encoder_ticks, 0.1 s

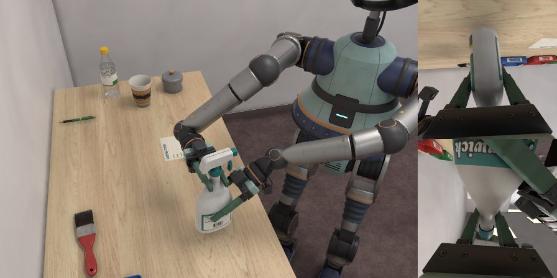R joints 107 -8 140 80 137 102 49, 621 -183 219, 58 81 0, -81 58 0, 32. L joints 88 -12 -111 55 -137 31 -110, 618 -205 106, 69 -50 -53, 59 81 0, 56. Torso joints 380. Camera 1237 153 969, -66 -39 -65, -51 86 0
3265,1955,3645,2958,3606,3207,2602,32,3050,1908,788,2678,490,2399,802,56,380

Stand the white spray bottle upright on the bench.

3266,1954,3645,2961,3605,3209,2600,0,3055,1912,790,2686,492,2403,802,80,380
